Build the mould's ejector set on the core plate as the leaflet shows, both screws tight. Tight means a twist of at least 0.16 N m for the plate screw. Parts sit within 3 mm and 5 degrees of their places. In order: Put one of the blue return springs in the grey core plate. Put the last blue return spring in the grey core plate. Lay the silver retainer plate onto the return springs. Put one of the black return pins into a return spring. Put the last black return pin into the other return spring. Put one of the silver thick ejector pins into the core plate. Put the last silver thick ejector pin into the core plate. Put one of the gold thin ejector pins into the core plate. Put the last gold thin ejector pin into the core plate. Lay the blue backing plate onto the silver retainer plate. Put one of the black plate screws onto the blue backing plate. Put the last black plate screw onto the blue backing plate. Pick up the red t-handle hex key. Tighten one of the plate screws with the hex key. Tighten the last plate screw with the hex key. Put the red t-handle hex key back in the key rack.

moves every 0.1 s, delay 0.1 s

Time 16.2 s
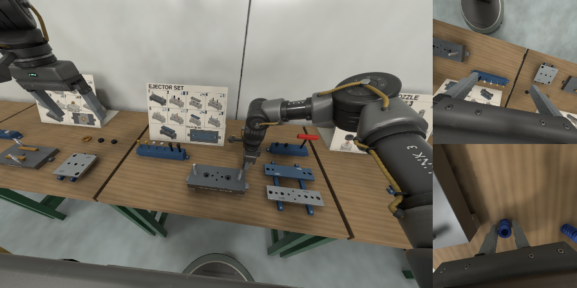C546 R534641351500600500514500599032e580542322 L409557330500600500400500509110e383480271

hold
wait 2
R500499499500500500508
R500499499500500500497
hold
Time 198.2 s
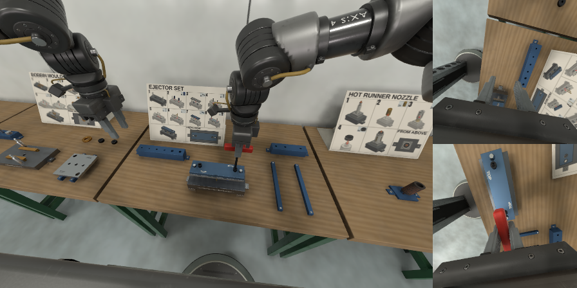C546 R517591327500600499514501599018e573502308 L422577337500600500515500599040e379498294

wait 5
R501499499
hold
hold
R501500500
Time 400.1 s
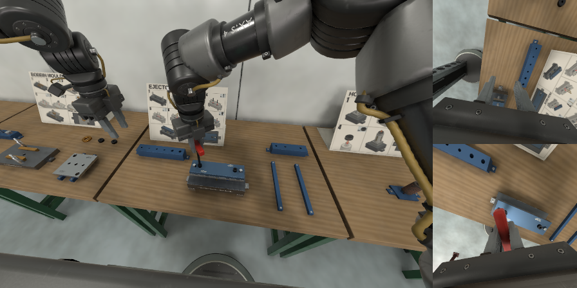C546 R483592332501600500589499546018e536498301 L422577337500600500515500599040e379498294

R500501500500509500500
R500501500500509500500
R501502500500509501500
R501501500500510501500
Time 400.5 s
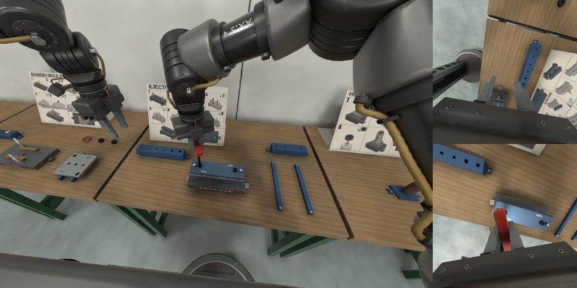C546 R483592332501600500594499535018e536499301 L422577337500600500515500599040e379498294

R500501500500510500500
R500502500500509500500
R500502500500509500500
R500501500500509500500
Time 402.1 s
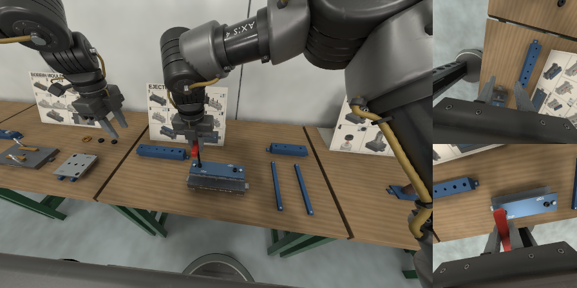C546 R483592332501600501599500487018e538502304 L422577337500600500515500599040e379498294

R500501500500509500500
R500501500500509500500
R500501500500509500500
R500502501499510500500
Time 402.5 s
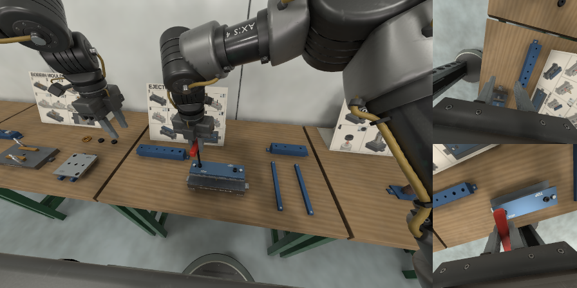C546 R483592332501600501597500475018e538503305 L422577337500600500515500599040e379498294

R500502500500510500500
R500501500500509500500
R500501500500509500500
R500501500500509500500
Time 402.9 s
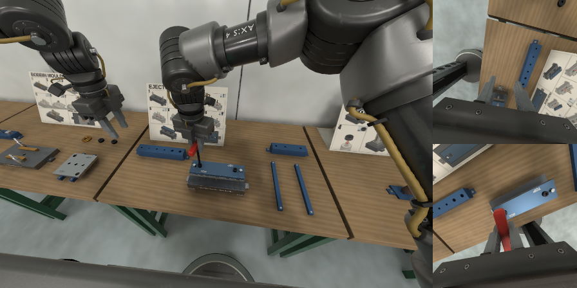C546 R483592332501600501593499463018e538504306 L422577337500600500515500599040e379498294

R500501500500509500500
R500501500500509500500
R501502500500509501500
R501501500500509501500
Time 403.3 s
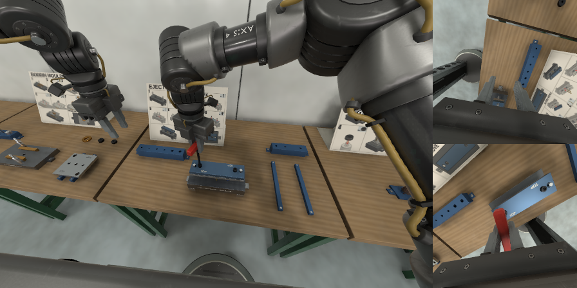C546 R483592332501600500588499453018e538505306 L422577337500600500515500599040e379498294

R500501500500509500500
R500501500500509500500
R500502500500509500500
R500501500500509500500
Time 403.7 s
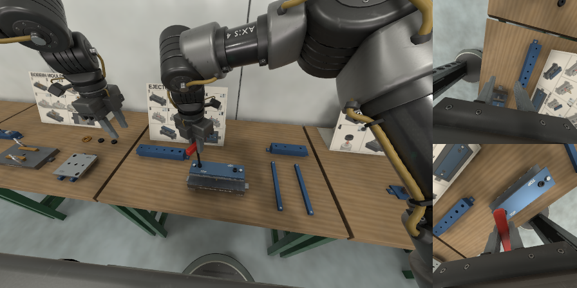C546 R483592332501600501581500442018e539506307 L422577337500600500515500599040e379498294

R500501500500509500500
R500501500500510500500
R500501500500510500500
R500501501499509500500
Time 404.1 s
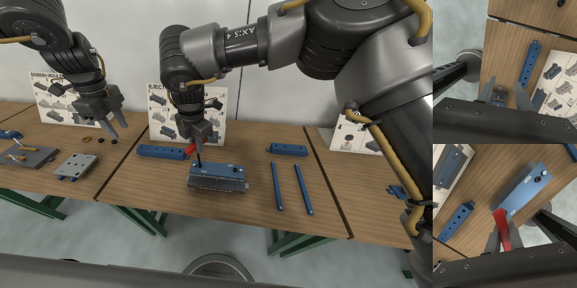C546 R483592332501600501573500432018e539507307 L422577337500600500515500599040e379498294

R500501500500509500500
R500501500500509500500
R501502500500509501500
R501501500500509501500
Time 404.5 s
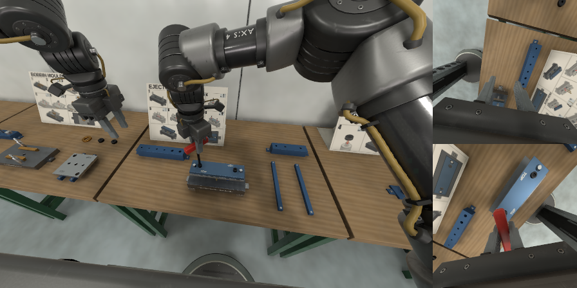C546 R483592332501600501564500424018e539507308 L422577337500600500515500599040e379498294

R500501500500509500500
R500501500500509500500
R500501500500509500500
R500501500500509500500
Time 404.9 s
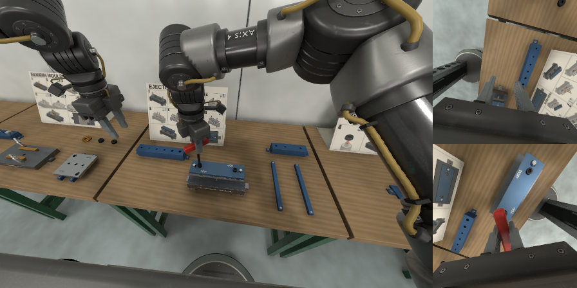C546 R483592332501600500555500416018e539508309 L422577337500600500515500599040e379498294

R500501500500509500500
R500502500500509500500
R500501500500509500500
R500501500500509500500
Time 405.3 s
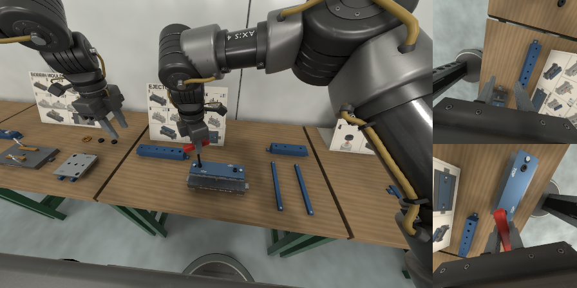C546 R483592332501600501544500410018e539509309 L422577337500600500515500599040e379498294

R500500500500509500500
R500500500500509500500
R501501500500509501500
R501501500500509501500
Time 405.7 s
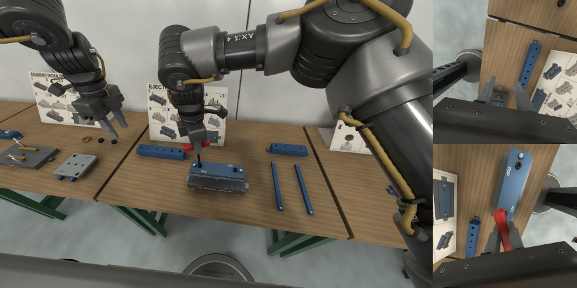C546 R483593332501600500533500406018e539511310 L422577337500600500515500599040e379498294

hold
R500501500
hold
hold
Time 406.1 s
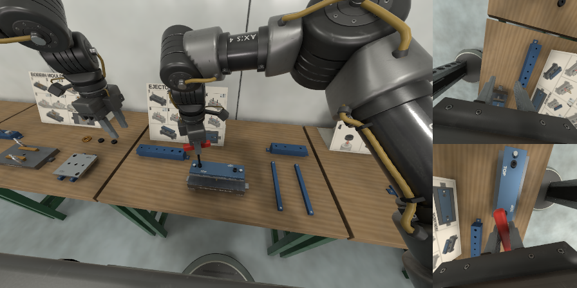C546 R483593332500600500525500403018e540511310 L422577337500600500515500599040e379498294

hold
R500501500
hold
R500501500
R500501500
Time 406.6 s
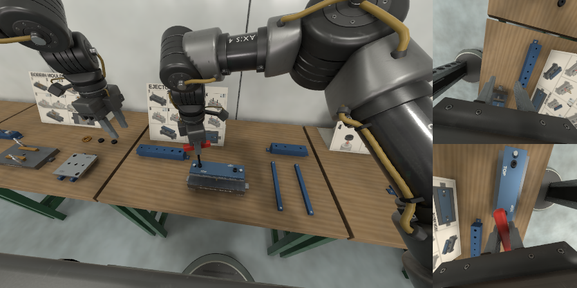C546 R483593332500600500525500403018e540512310 L422577337500600500515500599040e379498294

R500501500
R500502500
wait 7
R500503500
hold
R500503500500506500500
R500503500500515500500
R500504500500523500500
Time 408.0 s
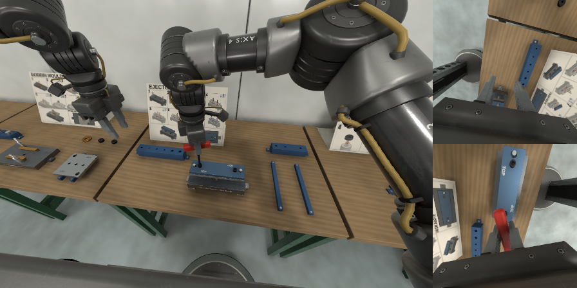C546 R483593332500600500521500402018e540512311 L422577337500600500515500599040e379498294

R500503500500526500500
R500503500500527500500
R500503500500527500500
R500504500500527500500
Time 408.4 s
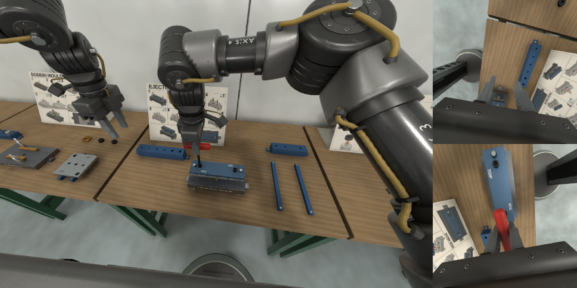C546 R483593332501600501487501401018e540514312 L422577337500600500515500599040e379498294

R501504500500527501500
R501503500500528501500
R501503501499527501500
R500503501499527500500
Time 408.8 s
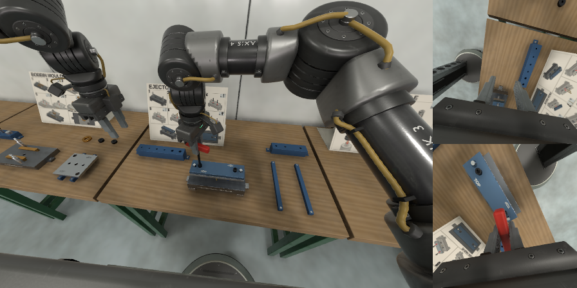C546 R483593332500600501456501410018e541517313 L422577337500600500515500599040e379498294

R500504501499527500500
R500501500500521499500
R500498500500509500500
R500498500500499500500
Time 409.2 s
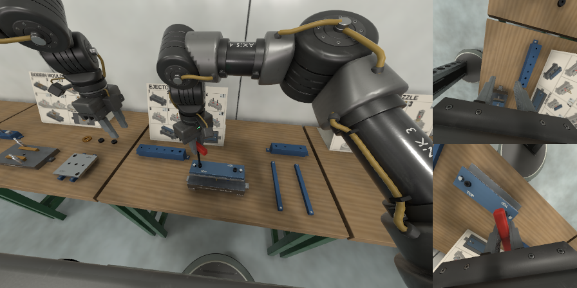C546 R483593332501600500428501431018e540519314 L422577337500600500515500599040e379498294

R500498500500495500500
R500498500
R500497500
R500496500
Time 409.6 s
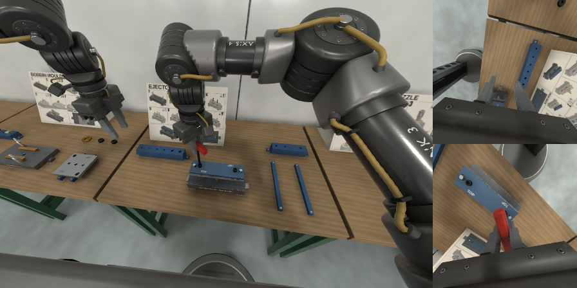C546 R483593332501600500431500428018e540518313 L422577337500600500515500599040e379498294

R500496500
hold
hold
hold
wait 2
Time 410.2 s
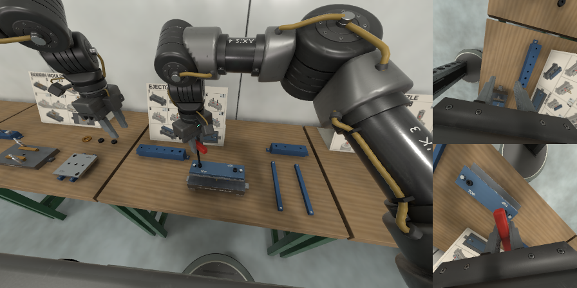C546 R483592332501600500431500428018e540517313 L422577337500600500515500599040e379498294

hold
Re501496499
R500499500500490500500e501487495
R500499500500473500500e499474487
R500499500500458500500e498470484
R501499499500451500500
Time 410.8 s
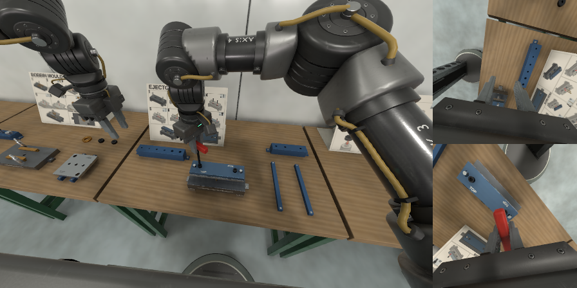C546 R483592332501600500442500419018e540513311 L422577337500600500515500599040e379498294

R500499499500450500500
R500500500500451500500
R501500500500451500500
R501499500500451500500
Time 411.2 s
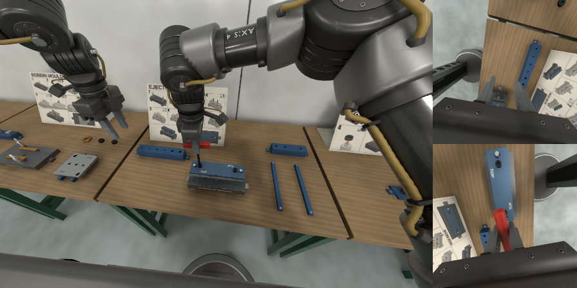C546 R483592332501600500504500400018e539506307 L422577337500600500515500599040e379498294

R500499500500451500500
R500499499500451500500
R500500500500452500500
R501500500500452500500e495489489
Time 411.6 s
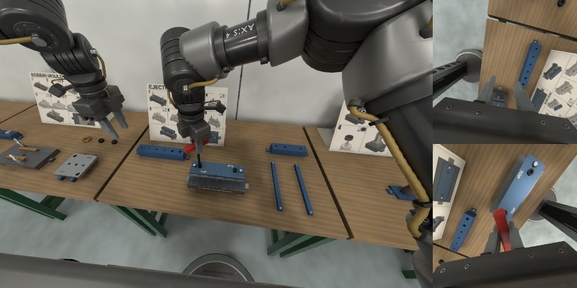C546 R483592332501600500565500424018e538503305 L422577337500600500515500599040e379498294

R500500500500451500500
R500499500500451500500
R500499500500451500500e497495496
R501499500500451500500
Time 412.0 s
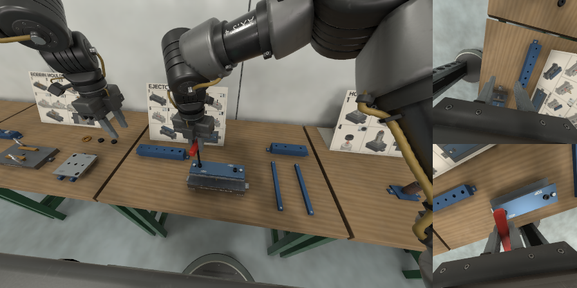C546 R483592332500600500598500479018e536498301 L422576337500600500515500599040e379498294

R501500500500461500500e500499499
R501499500500479500500
hold
R500499500500499500500
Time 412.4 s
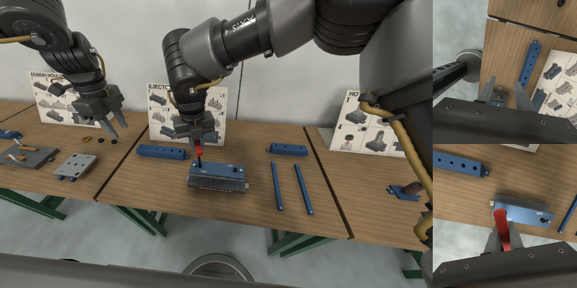C546 R483592332500600500595499530018e536497300 L422576337500600500515500599040e379498294

hold
hold
R500500499
hold
hold
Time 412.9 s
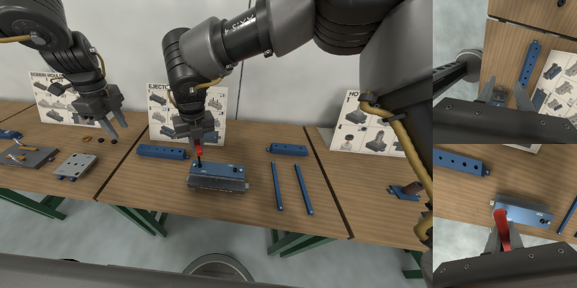C546 R483592332500600500595499531018e536497300 L422576337500600500515500599040e379498293

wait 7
R500500500
R500501500
R500502499
R500503499
hold
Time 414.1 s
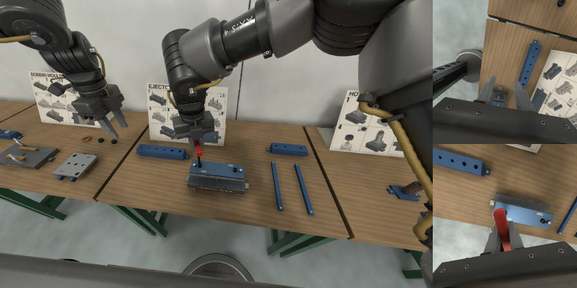C546 R483592332500600500595499531018e536498300 L422576337500600500515500599040e379498294

hold
R500502500
hold
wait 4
R500500500
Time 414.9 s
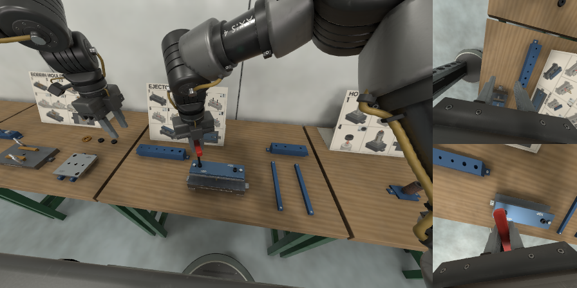C546 R483592332501600501595499531018e535497300 L422576337500600500515500599040e379498294

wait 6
R500501500
hold
R500502500500502500500
R500502500500505500500
R500501500500508500500
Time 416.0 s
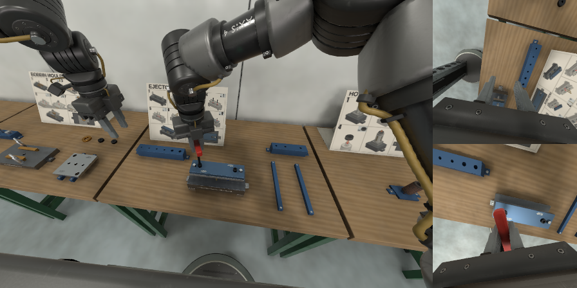C546 R483592332501600501595499530018e535498300 L422576337500600500515500599040e379498294

R500501500500509500500
R500502500500509500500
R500501500500509500500
R500501500500509500500
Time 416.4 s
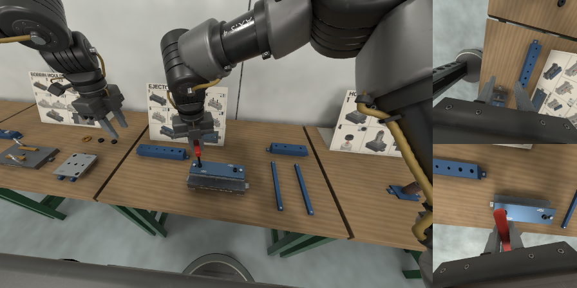C546 R483592332501600501598499519018e536498301 L422576337500600500515500599040e379498294

R501501500500509501500
R501502500500509501500
R500501500500510500500
R500501500500510500500
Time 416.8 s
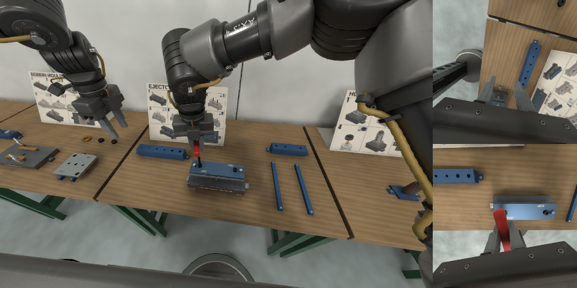C546 R483592332500600501600500508018e537499301 L422576337500600500515500599040e379498294

R500501500500509500500
R500502500500509500500
R500502500500509500500
R500501500500509500500
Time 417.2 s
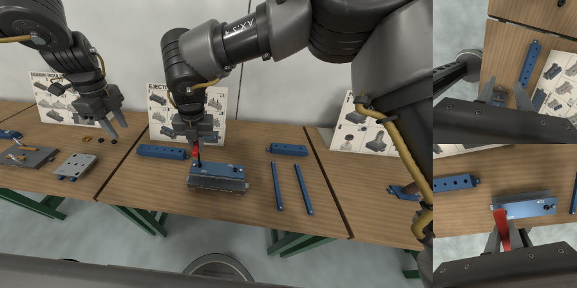C546 R483592332501600501600499494018e537500302 L422576337500600500515500599040e379498294

R500501500500509500500
R500501500500509500500
R500501500500509500500
R501501500500509501500
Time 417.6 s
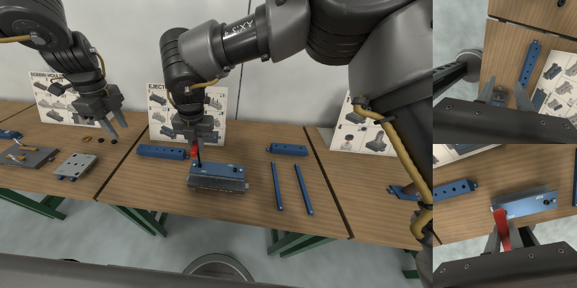C546 R483592332501600501598499482018e537501303 L422576337500600500515500599040e379498294

R501501500500509501500
R500501500500509500500
R500501500500509500500
R500500500500510500500
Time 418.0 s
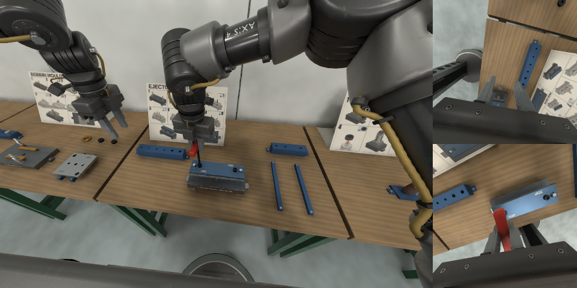C546 R483592332501600500596500470018e538502304 L422576337500600500515500599040e379498293

R500500500500509500500
R500501500500509500500
R500502500500509500500
R500502500500509500500
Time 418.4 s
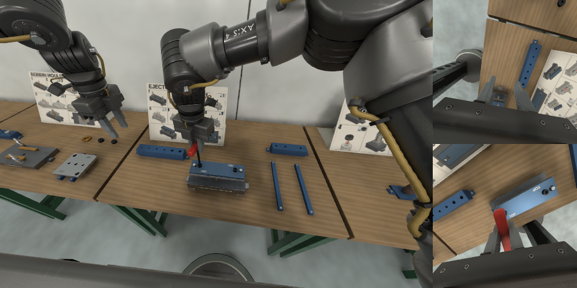C546 R483593332501600500591500459018e538503305 L422576337500600500515500599040e379498294

R500502500500509500500
R500501500500509500500
R500501500500509500500
R500501500500509500500
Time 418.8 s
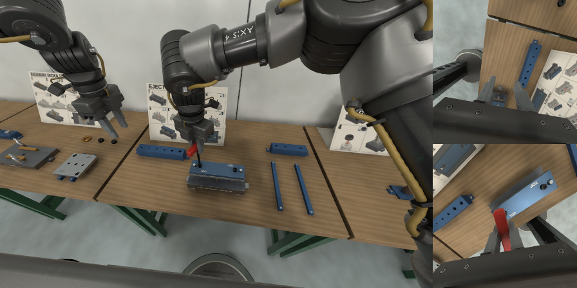C546 R483593332501600500586499449018e538504305 L422576337500600500515500599040e379498294

R500501500500509500500
R500500500500497500500
hold
hold
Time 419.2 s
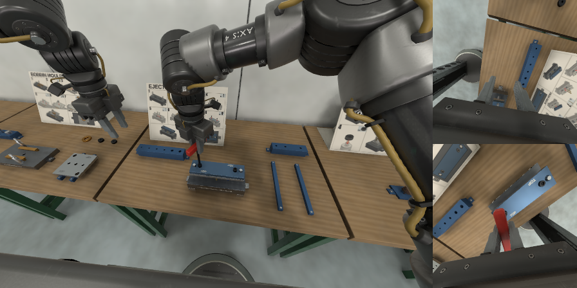C546 R483593332501600500583499445018e538505306 L422576337500600500515500599040e379498294

hold
hold
hold
hold
R500501500
R500502500
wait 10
R500503500
hold
R500503500500506500500
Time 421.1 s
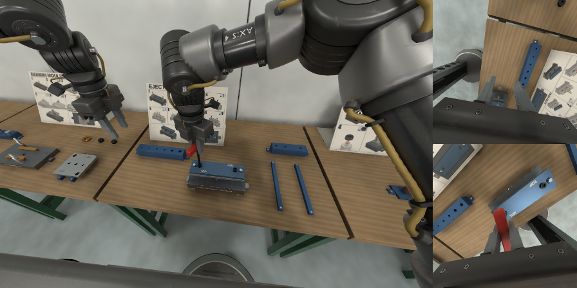C546 R483593332501600500584499446018e538504306 L422576337500600500515500599040e379498294

R500504500500516500500
R500504500500525500500
R500504500500529500500
R501503500500529501500
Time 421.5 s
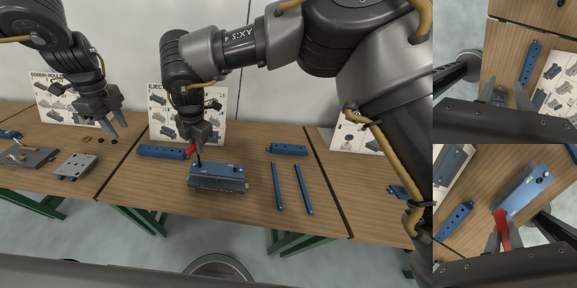C546 R483593332501600501574500432018e538506307 L422576337500600500515500599040e379498294

R501503500500529501500
R501504500500529501500
R500504501499529500500
R500503501499530500500
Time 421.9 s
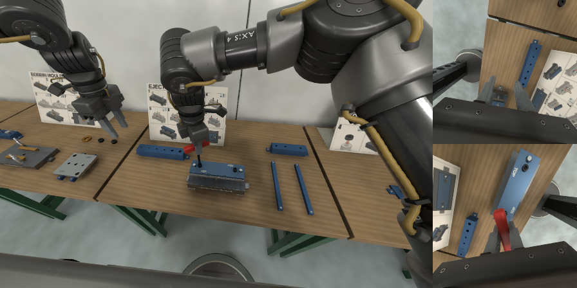C546 R483593332501600501543501410018e539508309 L422576337500600500515500599040e379498294

R500503500500530500500
R500504500500530500500
R500504500500529500500
R501503500500529501500
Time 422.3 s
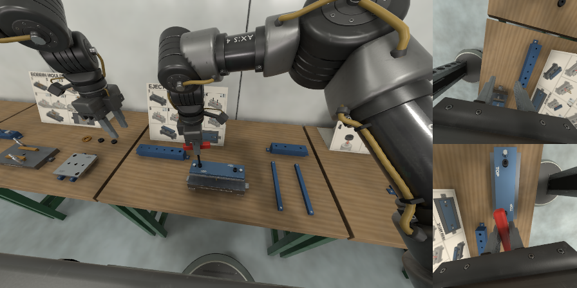C546 R483593332501600501505501400018e539511310 L422576337500600500515500599040e379498294

R502503500500529501500
R502504501499530501500
R501504501499530500500
R500504500500530499500
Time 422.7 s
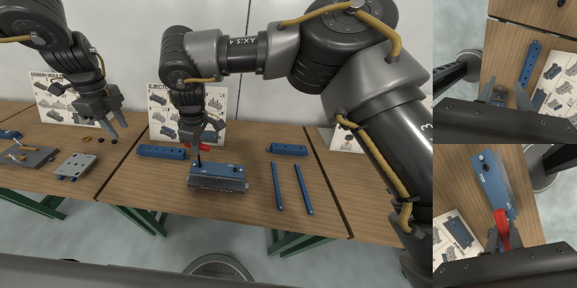C546 R483593332500600500466500406018e541514312 L422576337500600500515500599040e379498294

R500503500500529499500
R501503500500530500500
R500504500500530500500
R501501501500523500500
